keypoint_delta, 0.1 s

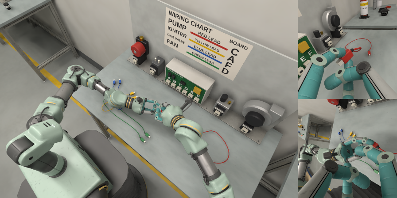R 40 713 398, -32 57 76, 21 82 -53, 36, tips 0 28 102, 21 13 147, -21 12 147. L 35 840 439, 96 15 -24, -18 -34 -92, 22, tips 0 -29 102, 14 -5 149, -14 -5 149. Base. Camera 1896, -3 85 52, 100 3 0

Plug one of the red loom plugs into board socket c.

R496536521492523483494510481t500500499i500500500m500500500 L470488534487486477493462449t500500499i489502496m511502495 B500500500
